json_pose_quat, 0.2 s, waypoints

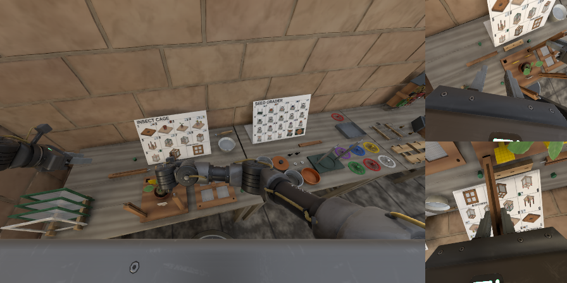R 483 192 207, 69 14 -71, -20 98 0, 21. L 409 496 361, 45 -21 -87, -42 -91 0, 38. Base. Head 0 52. Camera 126 0 830, 62 0 -79, 0 -100 0
{"right": {"position": [0.483, 0.192, 0.207], "rotation": [0.381, -0.095, 0.919, 0.040], "gripper": 0.021}, "left": {"position": [0.409, 0.496, 0.361], "rotation": [0.056, 0.943, -0.210, 0.252], "gripper": 0.038}, "base": [0.000, 0.000, 0.000], "head": [0.001, 0.906]}

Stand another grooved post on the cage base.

{"right": {"position": [0.485, 0.193, 0.202], "rotation": [0.382, -0.089, 0.919, 0.042], "gripper": 0.009}, "left": {"position": [0.408, 0.496, 0.361], "rotation": [0.056, 0.944, -0.208, 0.251]}, "base": [0.000, 0.000, -0.001]}
